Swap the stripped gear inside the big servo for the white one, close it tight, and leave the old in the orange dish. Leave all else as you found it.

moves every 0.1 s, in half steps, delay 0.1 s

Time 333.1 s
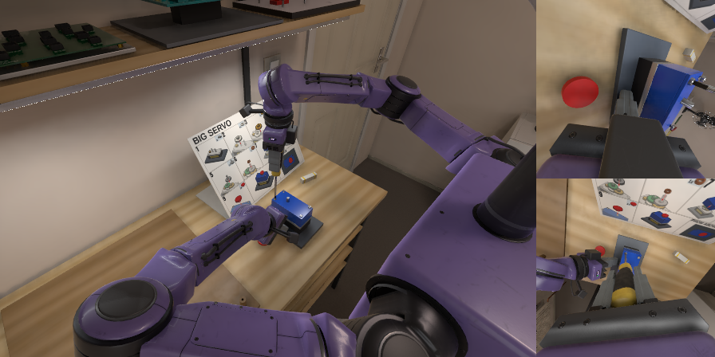C543 R506611383500600500524500597030e584574409 L513663369542577547552437557000e461581275

R503476506500462500500
R509484511500434500500
R516492518500410500500e505532513
R523498528500398500500e512548520
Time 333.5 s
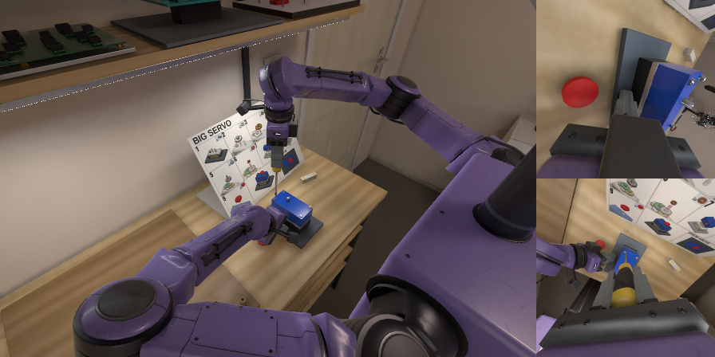C543 R507608384500600500497500600030e584575410 L513663369542577547552437557000e461581275

R528500532500394500500
R529502533500394500500
R525502529500392500500
R519502524501398499500
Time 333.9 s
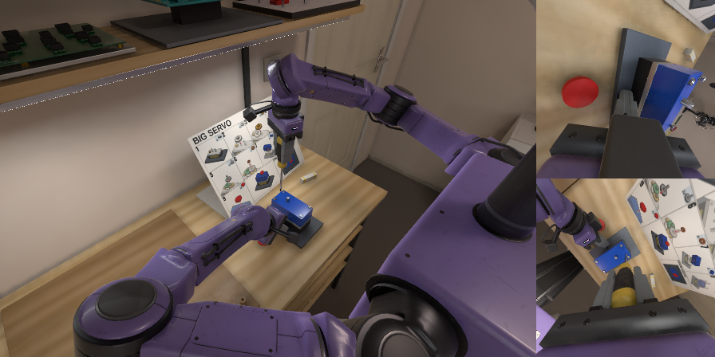C543 R511608389499600500443500582030e586583413 L513663369542577547552437557000e461581275

R513502515501424499500
R506504508
R502504504499480499500
hold
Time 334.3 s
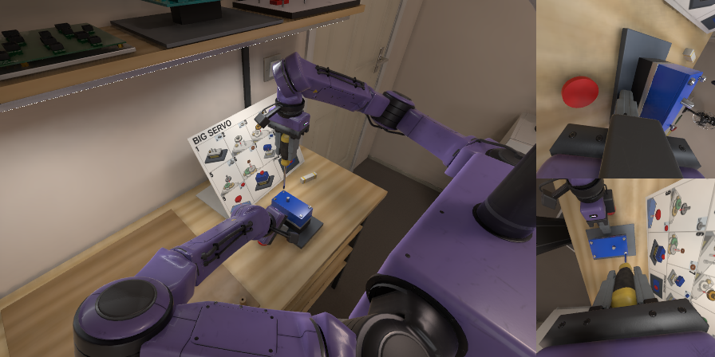C543 R513609391500600500420500560030e587586414 L513663369542577547552437557000e461581275

hold
R500500500500500500500
hold
hold
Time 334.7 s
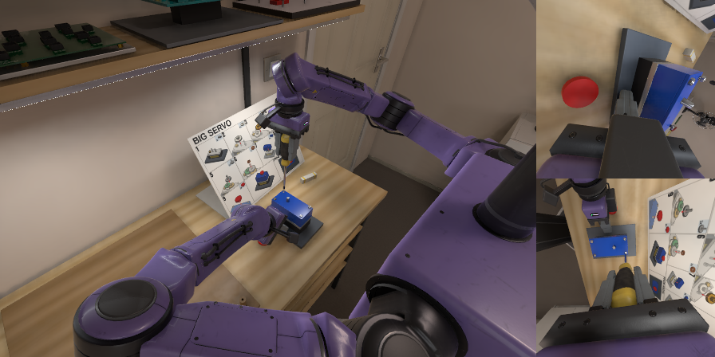C543 R513609391500600500419500559030e587586414 L513663369542577547552437557000e461581275

R499510501
R499520501e497524500
R499522501
hold
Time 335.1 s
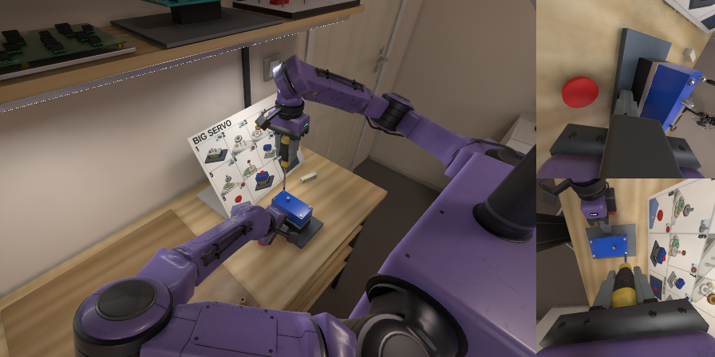C543 R513611391500600500419500559030e587588414 L513663369542577547552437557000e461581275

hold
hold
hold
R500506503499548499500
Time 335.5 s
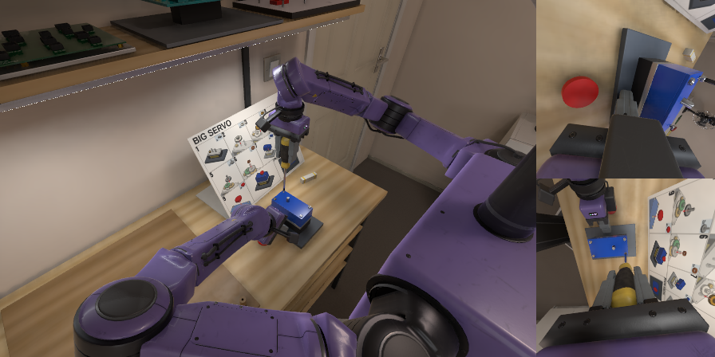C543 R513611391500600500419500559030e587589414 L513663369542577547552437557000e461581275

R499506504500596500500
R499506504500636500500e519454507
R499506504499654499500
R499506504499660499500
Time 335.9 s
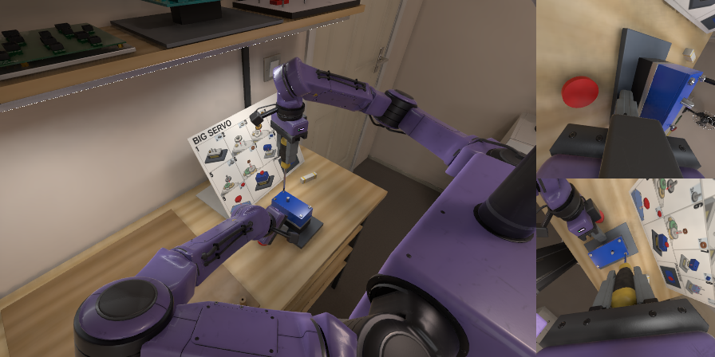C543 R513611391499600500463500593030e589583415 L513663369542577547552437557000e461581275

R499506504499662499500e517434497
R500506503499662499500
R500506503499662499500e517438491
R499506501499662499500
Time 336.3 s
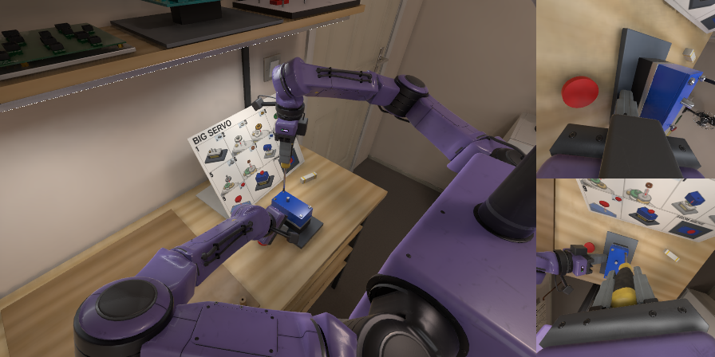C543 R513611391499600500546500589030e592573414 L513663369542577547552437557000e461581275

R499506501499662499500e511442486
R499506501499664499500
R500506503499664499500e511444480
R500506503499664499500
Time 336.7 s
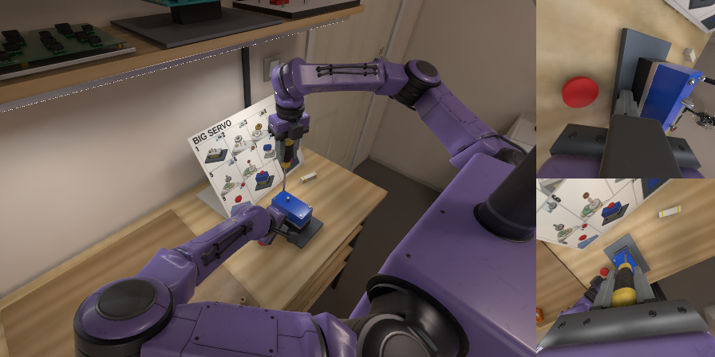C543 R513611391499600501597500523030e594563411 L513663369542577547552437557000e461581275

R500506503499662499500
R499506501499662499500e508442469
R499506501499662499500
R499506501499664499500e503446465
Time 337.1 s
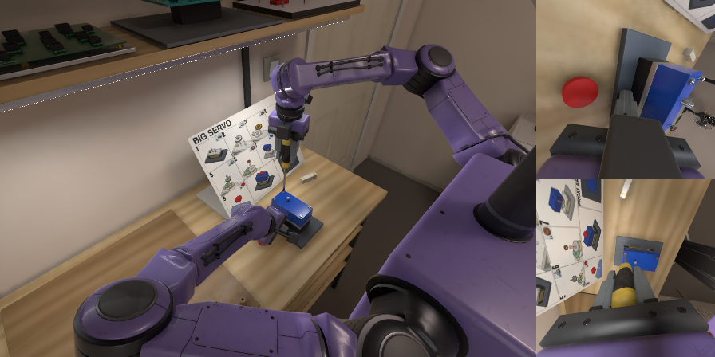C543 R513611391500600500581500442030e596554407 L513663369542577547552437557000e461581275

R499506501499664499500
R499506501500664500500
R499506501500662500500e500448450
R499506501500662500500
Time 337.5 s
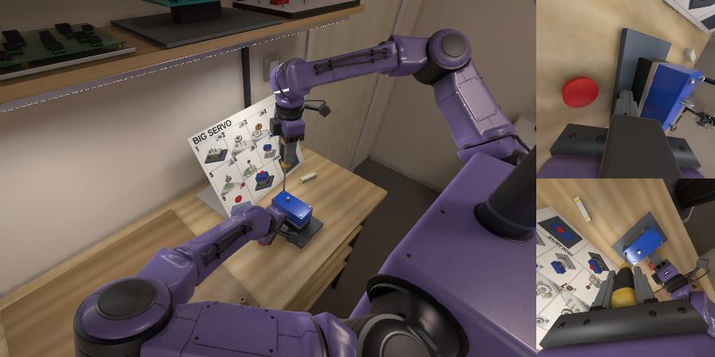C543 R513611391500600500509500400030e596545400 L513663369542577547552437557000e461581275

R499506501500662500500
R499506501500662500500e494454439
R499506501500664500500
R499506501500664500500
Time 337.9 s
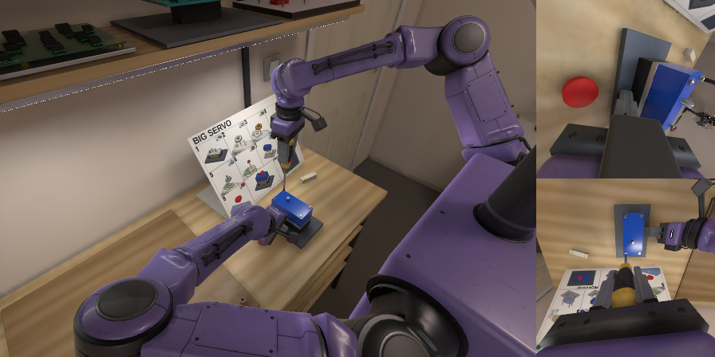C543 R513611391500600500431500428030e595538391 L513663369542577547552437557000e461581275

R500506503500664500500e486464431
R499506504500662500500
R499506504500662500500
R499506504500662500500
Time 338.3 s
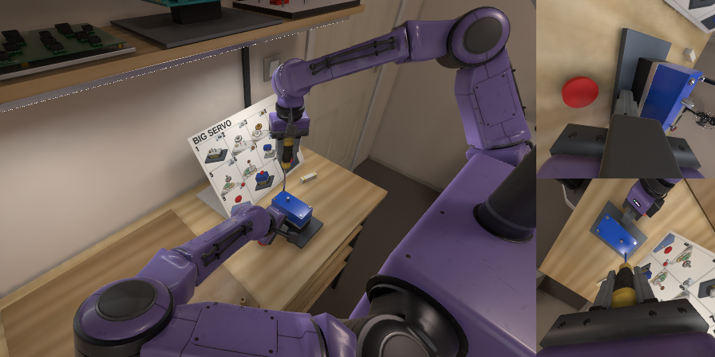C543 R513611391500600500400500505030e593533380 L513663369542577547552437557000e461581275

R499506501501656499500e477484426
R499506501501616499500
R499506501501570499500
hold
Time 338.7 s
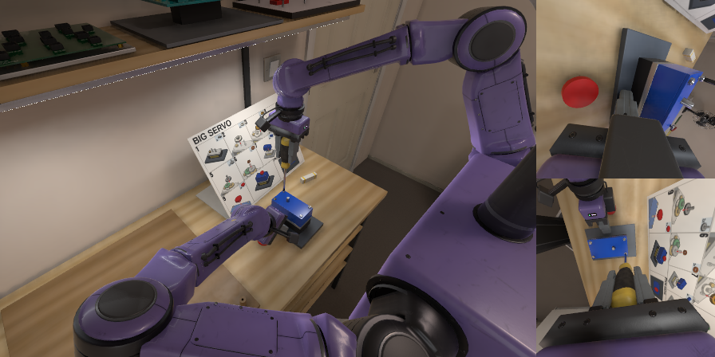C543 R513611391500600500425500567030e590530371 L513663369542577547552437557000e461581275

hold
hold
hold
R500494503
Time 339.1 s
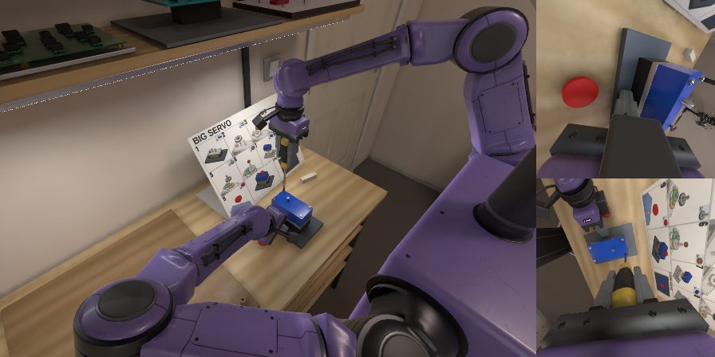C543 R513611391500600500429500570030e590530370 L513663369542577547552437557000e461581275

R500484503500492500500
R500482503499452499500
R500486503500406500500
R500494503499368499500e517514563
R499498504500350500500
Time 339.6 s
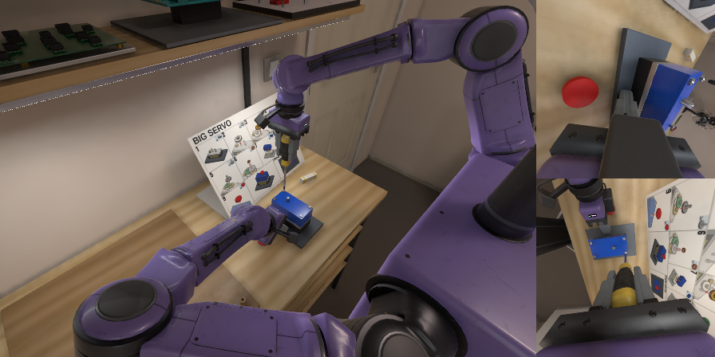C543 R513609391500600500412500548030e592531374 L513663369542577547552437557000e461581275

R499500501500344500500
R499500501500340500500e516530576
R499500501500340500500
R499500501500340500500
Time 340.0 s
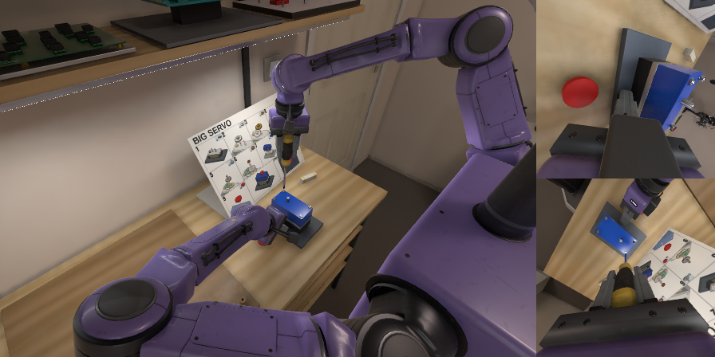C543 R513609391500600500405500468030e594535386 L513663369542577547552437557000e461581275

R499500501499340499500e510546571
R499502501499340499500
R499500501499340499500
R499500501499340501500e503554558
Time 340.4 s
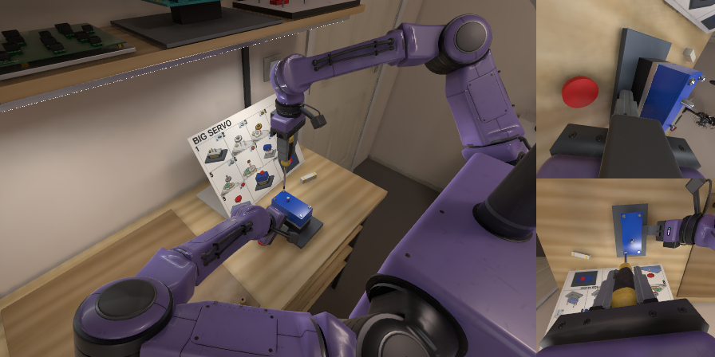C543 R513609391501600500463500407030e596542396 L513663369542577547552437557000e461581275

R499500501499340501500
R499500501499340501500e500558552
R499500501500340500500
R499500501500340500500e495560543
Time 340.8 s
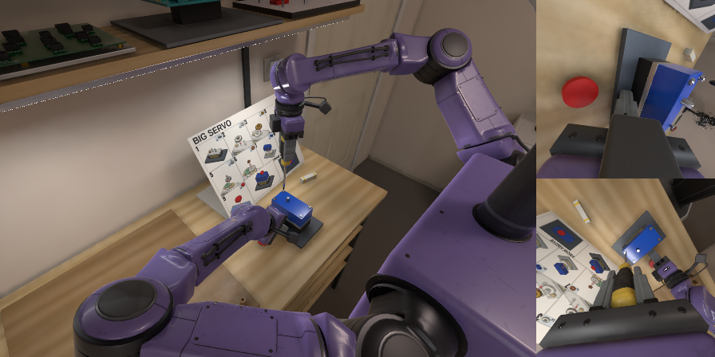C543 R513609391500600499545499411030e596550404 L513663369542577547552437557000e461581275

R499502501500340500500
R499502501500340500500
R499502501500340500500e491562530
R500500500499338501500
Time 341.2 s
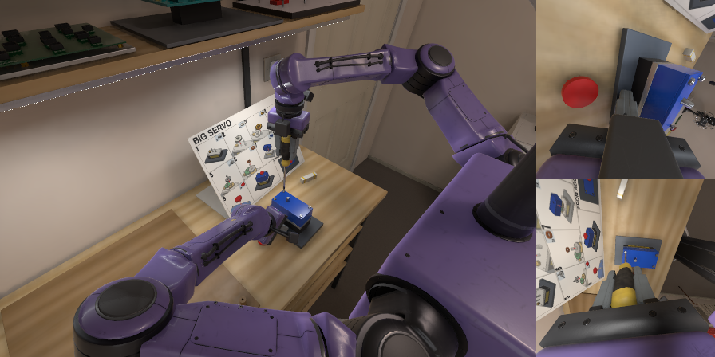C543 R513609391500600500597500476030e594559409 L513663369542577547552437557000e461581275

R499500501499338501500e489566526
R499500501499340501500
R499500501500340500500e483566517
R499502501500340500500
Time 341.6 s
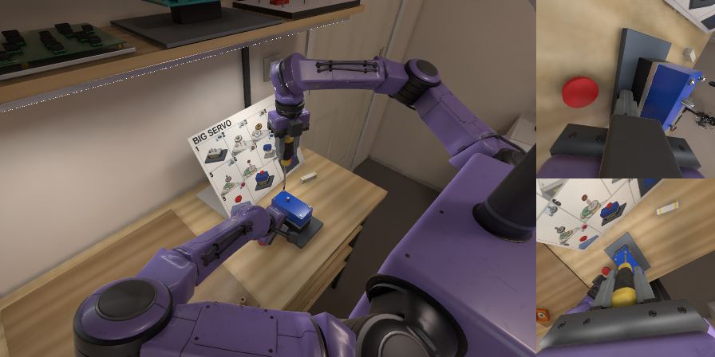C543 R513609391500600499582500558030e593569413 L513663369542577547552437557000e461581275

R499502501500340500500
R499502501500340500500e480564506
R499500501500340500500
R499500501500340500500e483552500
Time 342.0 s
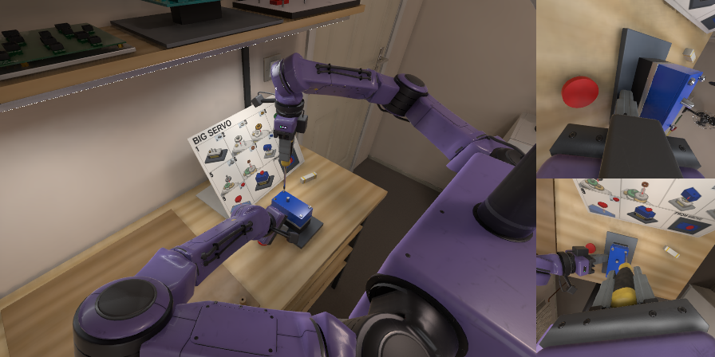C543 R513609391500600500510500600030e590578414 L513663369542577547552437557000e461581275

R499500501500340500500
R500502500500346500500
R500502500500386500500
R499502501500432500500
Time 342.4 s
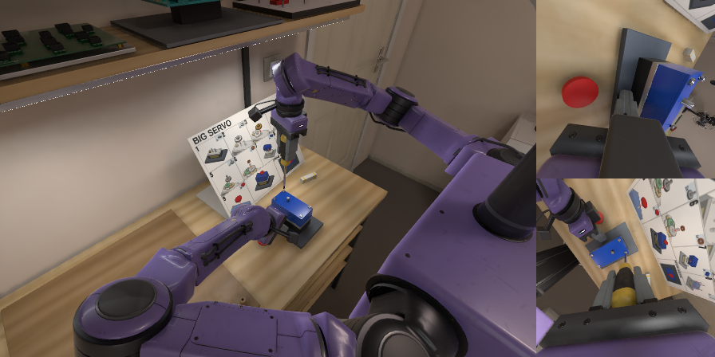C543 R513609391500600500433500574030e587585414 L513663369542577547552437557000e461581275

R499500501
hold
hold
hold
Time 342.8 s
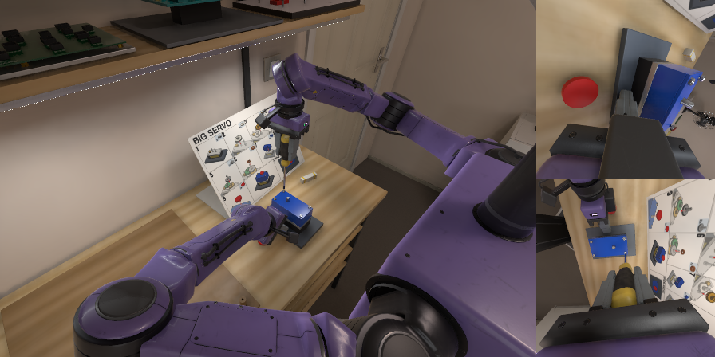C543 R513609391500600500419500559030e587586414 L513663369542577547552437557000e461581275

R500512500
R500520500500508500500
R499522501500548500500
R499514501500594500500e510476504
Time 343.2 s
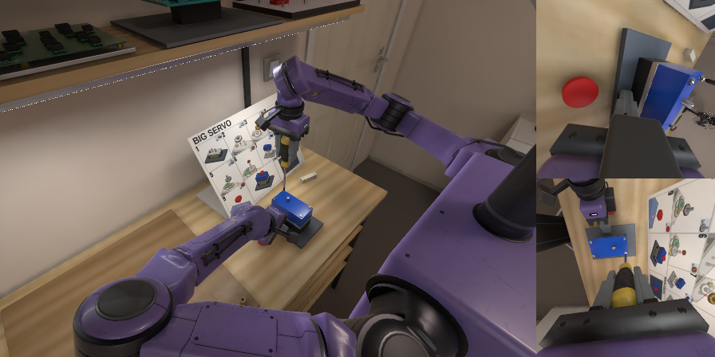C543 R513611391500600500422500563030e587588414 L513663369542577547552437557000e461581275

R500506503500632500500e517458505
R499506504499650499500
R499506504499658499500
R499506504499660499500e518440498
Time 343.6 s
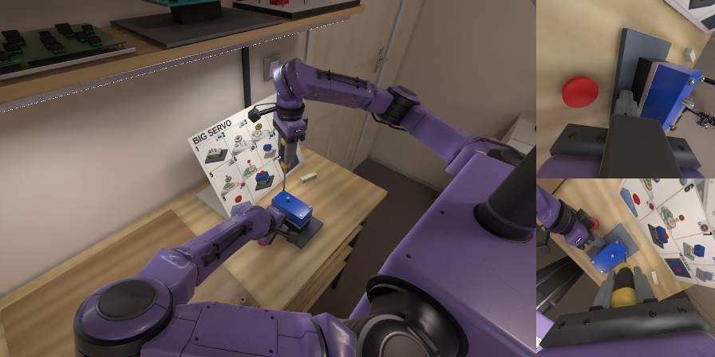C543 R513611391500600500484500599030e590580415 L513663369542577547552437557000e461581275

R500506503499662499500
R500506503499662499500
R500506503499662499500e517438488
R499506501499662499500
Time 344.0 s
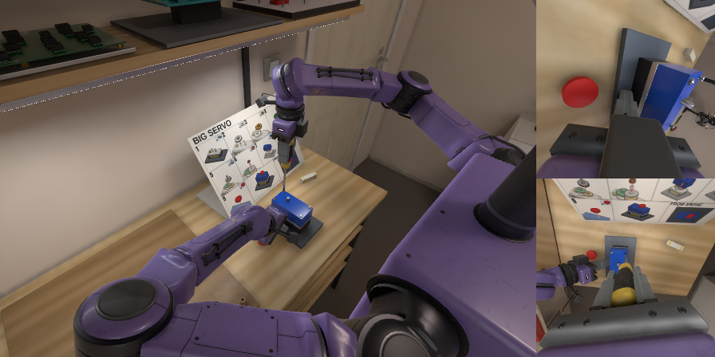C543 R513611391499600500564500577030e593570413 L513663369542577547552437557000e461581275

R499506501499662499500e511444483
R499506501499662499500
R499506501499662499500e509444476
R500506500499662499500
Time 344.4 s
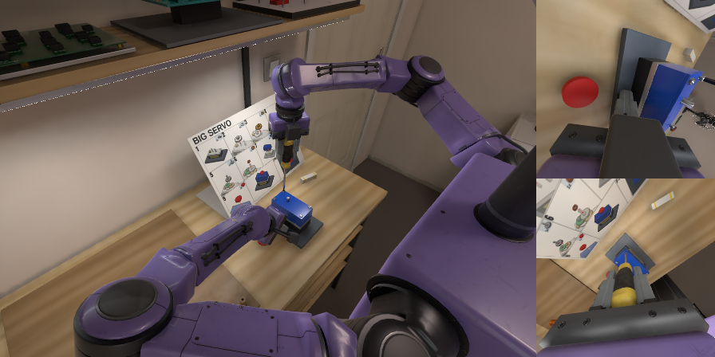C543 R513611391500600500600500502030e595561410 L513663369542577547552437557000e461581275

R500506500499662499500e508444469
R500506500499662499500
R500506500499662499500e503444462
R500506500499662499500
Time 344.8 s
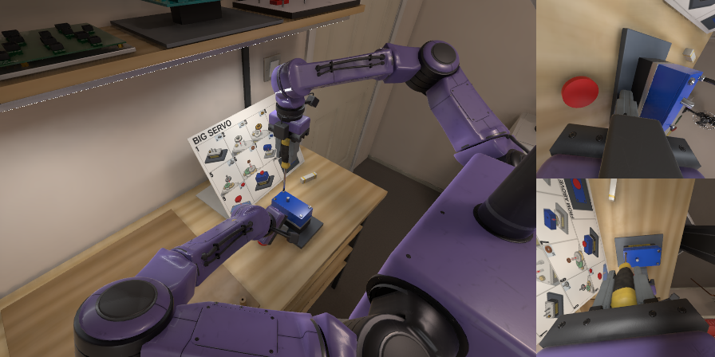C543 R513611391500600500567501425030e596552405 L513663369542577547552437557000e461581275

R500506500499662499500e499446455
R500506500499662499500
R499506501499662499500
R499506501499662499500e493452441
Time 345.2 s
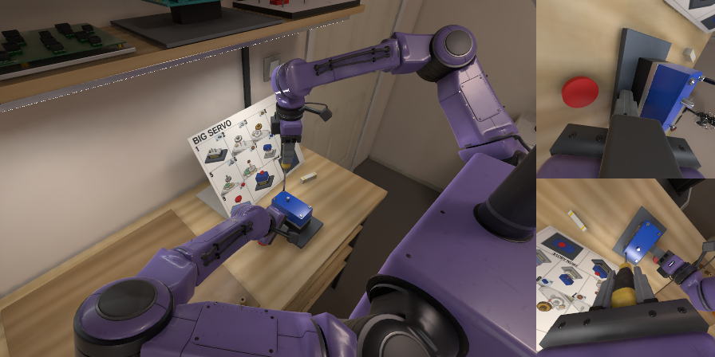C543 R513611391500600500487500401030e596543397 L513663369542577547552437557000e461581275

R499506501499662499500
R499506501500662500500e489460437
R499506501500662500500
R497506500500662500500
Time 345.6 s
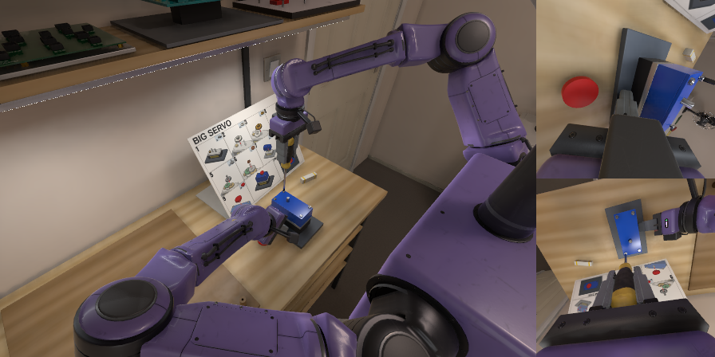C543 R513611391500600500417500445030e594536388 L513663369542577547552437557000e461581275

R497506500500662500500e481468427
R497506500501662499500
R499506501501660499500
R499506501500654500500
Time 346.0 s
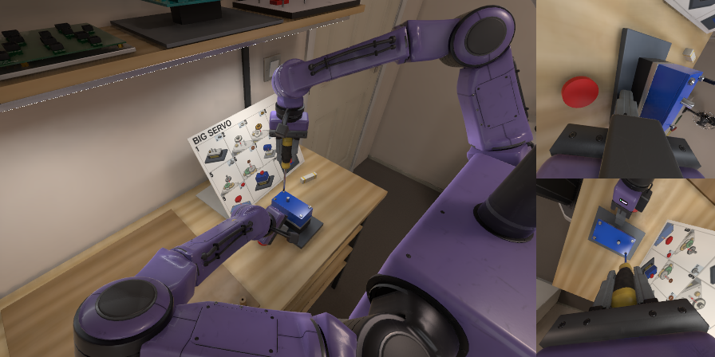C543 R513611391500600500404500527030e592531376 L513663369542577547552437557000e461581275

R499506501500614500500
hold
hold
hold
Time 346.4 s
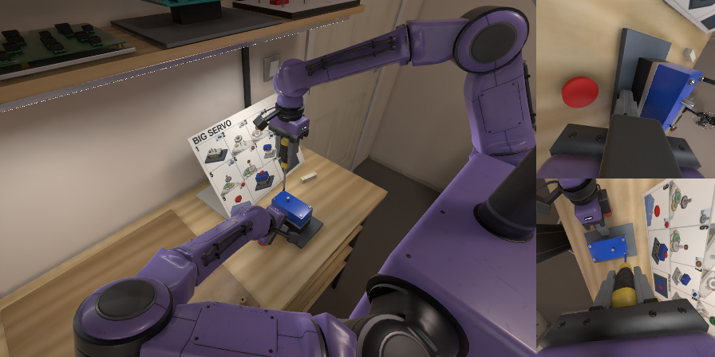C543 R513611391500600500428500569030e590530369 L513663369542577547552437557000e461581275

hold
hold
R499494501
R499486501501492499500e507500507
R499484501501452499500
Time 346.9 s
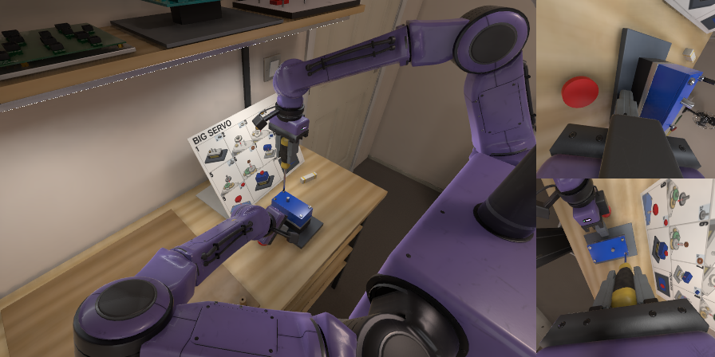C543 R513611391500600500428500570030e590530369 L513663369542577547552437557000e461581275

R500486500500406500500
R501494501499368499500
R499498501499350499500e521518573
R499500501499344499500
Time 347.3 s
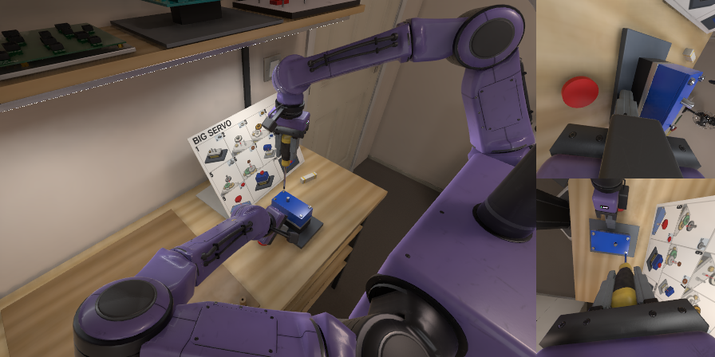C543 R513609391500600500402500520030e592531377 L513663369542577547552437557000e461581275

R499500501499342501500
R499500501499340501500e517534575
R499500501499340501500
R499500501500340500500e510546571
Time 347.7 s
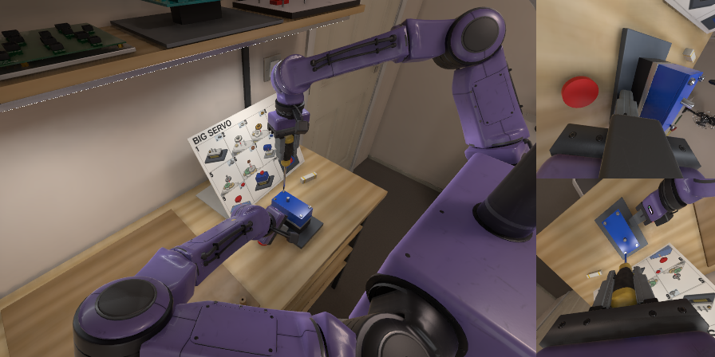C543 R513609391500600500420500440030e595536388 L513663369542577547552437557000e461581275

R499500501500340500500
R499500501500340500500
R499500501500340500500e503552558
R499500501500340500500
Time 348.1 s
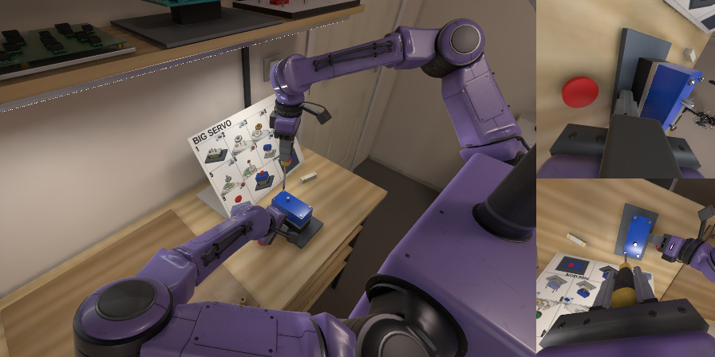C543 R513609391500600500493500400030e596543398 L513663369542577547552437557000e461581275

R499500501500340500500
R499502501500340500500e497558547
R500502500500338500500
R499502501500338500500e494564541
